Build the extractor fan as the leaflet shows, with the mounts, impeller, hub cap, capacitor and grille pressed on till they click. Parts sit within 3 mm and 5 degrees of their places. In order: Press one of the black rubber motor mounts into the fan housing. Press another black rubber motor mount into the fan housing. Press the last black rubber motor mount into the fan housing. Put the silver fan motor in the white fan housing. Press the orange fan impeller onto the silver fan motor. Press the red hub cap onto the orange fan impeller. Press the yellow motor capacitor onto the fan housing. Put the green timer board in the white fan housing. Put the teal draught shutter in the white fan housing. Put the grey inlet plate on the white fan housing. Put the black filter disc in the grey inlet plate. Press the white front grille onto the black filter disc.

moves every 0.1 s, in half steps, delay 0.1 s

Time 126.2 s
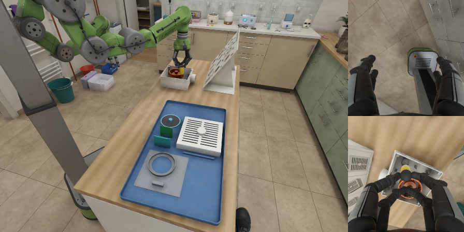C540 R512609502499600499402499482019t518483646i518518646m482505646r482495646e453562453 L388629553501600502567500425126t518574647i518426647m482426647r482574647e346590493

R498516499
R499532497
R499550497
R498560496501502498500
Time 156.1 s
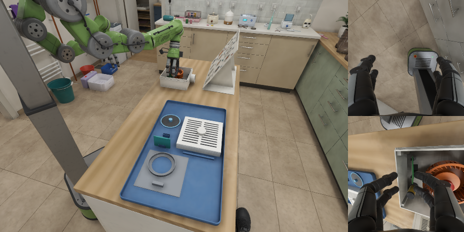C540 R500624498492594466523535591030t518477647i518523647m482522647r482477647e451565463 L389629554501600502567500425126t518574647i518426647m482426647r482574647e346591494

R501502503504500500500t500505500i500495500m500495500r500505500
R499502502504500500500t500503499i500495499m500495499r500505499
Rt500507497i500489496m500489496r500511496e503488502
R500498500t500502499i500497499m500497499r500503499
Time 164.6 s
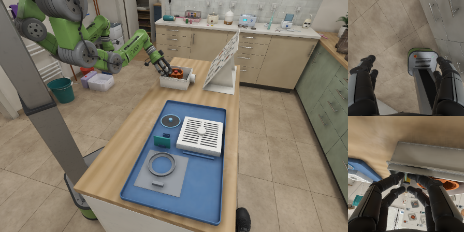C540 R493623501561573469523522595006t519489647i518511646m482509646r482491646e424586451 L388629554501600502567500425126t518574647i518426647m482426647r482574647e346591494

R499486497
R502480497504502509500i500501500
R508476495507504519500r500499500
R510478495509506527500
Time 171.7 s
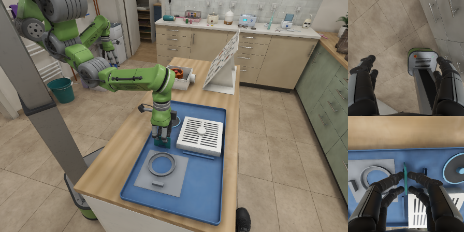C540 R493628372499600500523500597004t519490647i518510647m482512646r482489647e425578410 L389629553501600502567500425126t518574647i518426647m482426647r482574647e346591494

R497500501i500500499m500496501r500501500
R497500501t500503499i500497499m500499500r500502499
Rt500508498i500492497m500495498r500508497
Rt500510497i500488495m500491495r500512495
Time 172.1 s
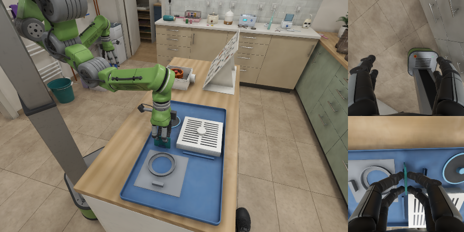C540 R493628372499600500523500597002t519491647i518509647m482509647r482491647e425578410 L389629553501600502567500425126t518574647i518426647m482426647r482574647e346591494

Rm500490495
Ri500488495
Ri500489495m500491496r500510496
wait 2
R502472508
R505448522501496498500
R515446555501484498500
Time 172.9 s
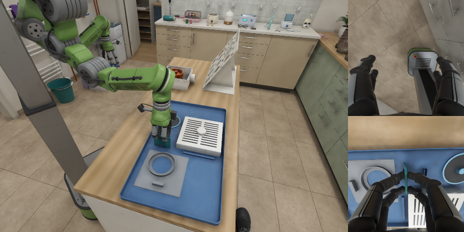C540 R493625373500600500522500597002t519492647i518509647m482509646r482491647e425576410 L389629553501600502567500425126t518574647i518426647m482426647r482574647e346591494

R522466585500472500500
R527478603500466500500
R529484606500466500500
R527486607502466501500e511504516
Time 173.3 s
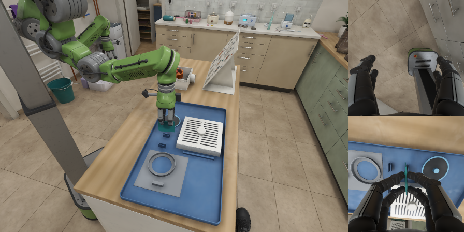C540 R498618391500600500503500600001t519492647i518509647m482509646r482491647e425574414 L389629553501600502567500425126t518574647i518426647m482426647r482574647e346591494

R524488608502464501500
R522488607503464499500
R521486608503466499500
R518486609502466501500
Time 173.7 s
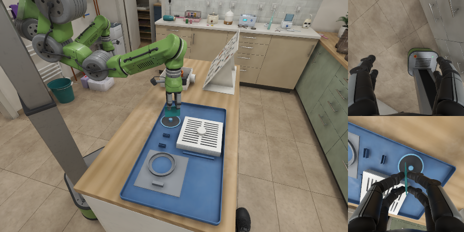C540 R504616414500600499478500598001t519492647i518509647m482509646r482491647e428574418 L389629553501600502567501425126t518574647i518426647m482426647r482574647e346592494

R521486608501464498500
R521486608503464499500
R522488607503466499500
R524486608503466499500
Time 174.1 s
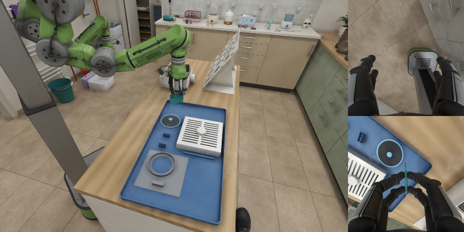C540 R508614434499600499457501590001t519492647i518509647m482509646r482491647e433572422 L389629554501600502567500425126t518574647i518426647m482426647r482574647e346592494

R524486608503464499500e541480540
R523484609503464499500t500508496i500488495m500492497r500509496
R523484609501464498500
R521486608501466498500
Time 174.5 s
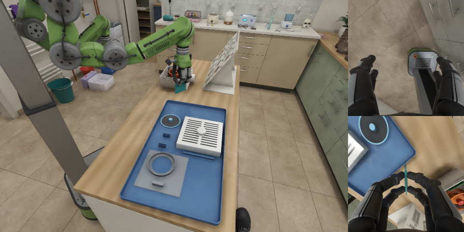C540 R513611457499600499436500577001t519492647i518509647m482509646r482491647e442568430 L389629553501600502567500425126t518574647i518426647m482426647r482574647e346591494

R521486608503466499500
R521484608503464499500
R522482607501464498500
R522484607502466497500
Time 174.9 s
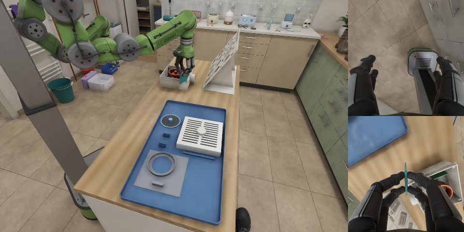C540 R518608483499600499417500556001t519492647i518509647m482509646r482492646e453561445 L389629554501600502567500425126t518574647i518426647m482426647r482574647e346591494

R522484607504466498500
R521484608503464499500
R520486603503466499500
R516498579504474498500
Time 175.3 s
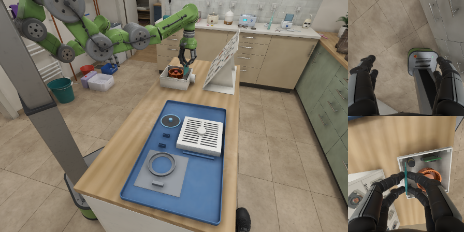C540 R522606506498600498406499534001t519492647i518509647m482509646r482492646e462553460 L389629554501600502567500425126t518574647i518426647m482426647r482574647e346591494

R512510552504484498500
R505512525
hold
hold
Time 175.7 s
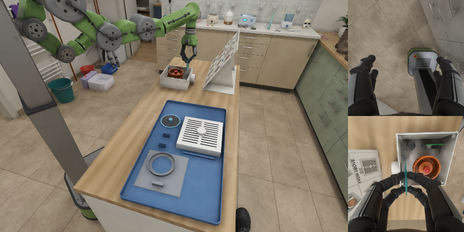C540 R523607516499600499403499524001t519492647i518509647m482509646r482492646e464550464 L389629554501600502567500425126t518574647i518426647m482426647r482574647e346591494

hold
R500500496501500498500
R499500497
R499510497
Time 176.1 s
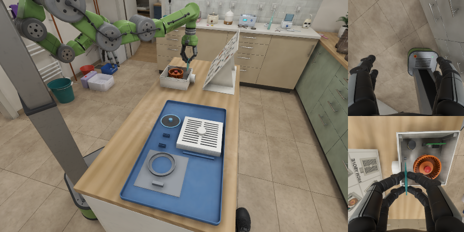C540 R524607516500600500403500524001t519492647i518509647m482509646r482492646e464551464 L389629553501600502567500425126t518574647i518426647m482426647r482574647e346591494

R499530497
R498544496
R498546496
R498536496
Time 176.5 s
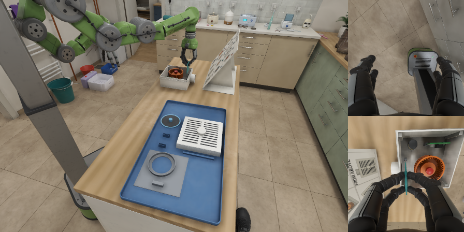C540 R524614515500600500403500524001t519492647i518509647m482509646r482492646e464555464 L389629554501600502567500425126t518574647i518426647m482426647r482574647e346591494

hold
hold
hold
hold
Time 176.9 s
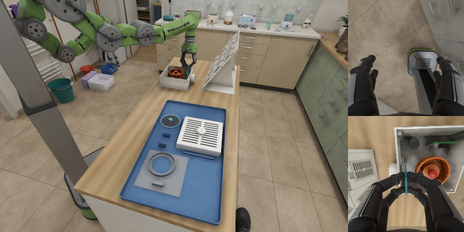C540 R524617515500600500403500524001t519492647i518509647m482509646r482492646e464556463 L389629554501600502567500425126t518574647i518426647m482426647r482574647e346591494

R498498499
hold
R501502498501500503500
R501504498500500504500
R499508497500500504500
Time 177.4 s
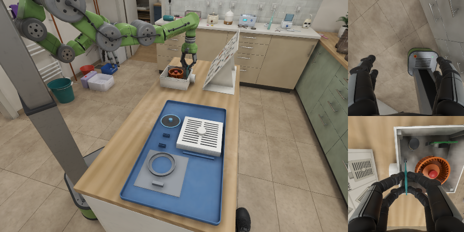C540 R524618515498600500403498524001t519492647i518509647m482509646r482492646e465555464 L389629554501600502567500425126t518574647i518426647m482426647r482574647e346591494

R499510497t500509496i500487494m500493497r500508497
R498512496
R498508496
R498504496
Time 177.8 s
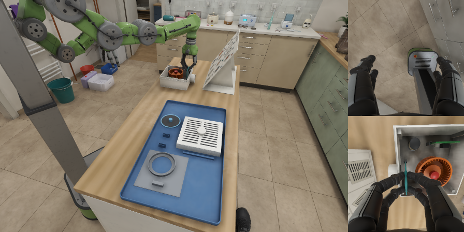C540 R524621515497600499403497524001t519492647i518509647m482509646r482491647e465556464 L389629554501600502567500425126t518574647i518426647m482426647r482574647e346591494

hold
R498500499
hold
hold
hold
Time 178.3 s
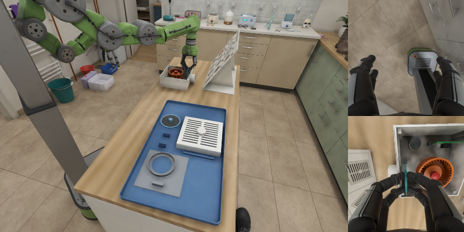C540 R524621515497600500403497524001t519492647i518509647m482509646r482491647e465556464 L389629554501600502567500425126t518574647i518426647m482426647r482574647e346591494

hold
R497496498
R496496495
hold
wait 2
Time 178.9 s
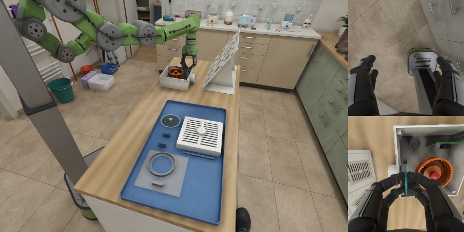C540 R524621515497600500403497524001t519492647i518509647m482509646r482491647e465556464 L389629554501600502567500425126t518574647i518426647m482426647r482574647e346591494

R497506498497500493500
R496512500495500485500
R493512500493500474500
R493508500491500466500
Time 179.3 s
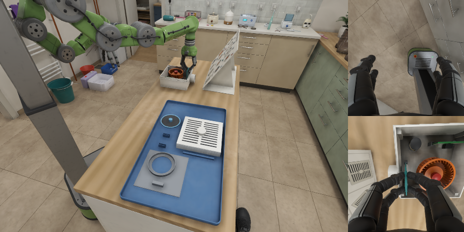C540 R524622515504600498403504524001t519492647i518509647m482509646r482491647e461560463 L389629554501600502567500425126t518574647i518426647m482426647r482574647e346591494

R491508499489500462500
R493510500490500460500
R494510498491500461500
R494512498490500463500
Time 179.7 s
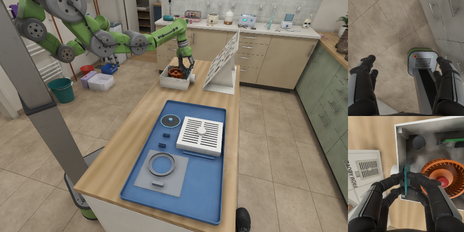C540 R523624515530595491408531523001t519491647i518508646m482509646r482491647e450570462 L388629554501600502567500425126t518574647i518426647m482426647r482574647e346591494

R498506499493500477500
Rm500494498r500510495
hold
hold
